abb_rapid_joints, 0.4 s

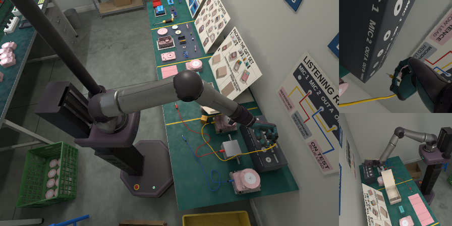R joints -1 71 11 72 51 -52 -127, 767 -73 198, 32 -92 -23, 91 37 -19, 0, tips 19 36 107, 21 54 108, 7 45 63, -10 43 56, -22 42 51. Torso joints 882. Base. Camera 402 -338 997, -12 49 -87, 99 4 -11
MoveAbsJ [-1.0,71.5,10.7,71.7,51.4,-52.1,-127.2], vmax, fine, tool0;
g_MoveTo 0.0;
Set_thumb [19.3,36.2,106.6];
Set_index [20.7,54.0,108.3];
Set_middle [6.7,44.8,63.0];
Set_ring [-9.7,43.2,56.2];
Set_little [-22.0,41.6,51.0];
Set_torso [881.8];
Set_base [0.0,0.0,0.0];

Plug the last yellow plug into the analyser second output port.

MoveAbsJ [-0.8,72.9,8.8,74.1,40.7,-54.1,-117.5], vmax, fine, tool0;
Set_thumb [21.0,45.3,101.7];
Set_index [20.9,44.6,101.9];
Set_ring [-9.8,43.3,56.0];
Set_little [-21.4,41.6,51.8];
